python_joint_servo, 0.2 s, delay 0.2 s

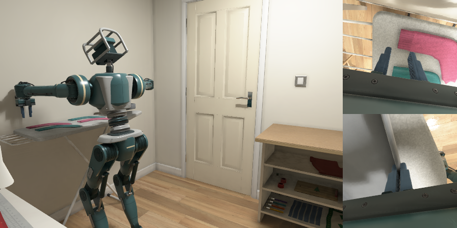R joints 87 65 -89 75 -91 88 -88, 500 -465 953, 0 0 -100, -99 -14 0, 4. L joints 89 41 -86 63 88 -93 26, 582 328 974, -1 1 -100, 8 -100 -1, 36. Torso joints 399. Base. Camera -1296 898 1286, 65 -74 -18, -75 -66 0
right.servo_j([1.525, 1.128, -1.548, 1.312, -1.586, 1.544, -1.528])
right.gripper.move(0.004)
left.servo_j([1.553, 0.718, -1.509, 1.093, 1.533, -1.616, 0.459])
left.gripper.move(0.036)
torso.move(0.399)
base.move(0.000, 0.000, 0.000)

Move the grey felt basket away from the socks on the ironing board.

right.servo_j([1.454, 1.143, -1.559, 1.253, -1.593, 1.456, -1.600])
right.gripper.move(0.000)
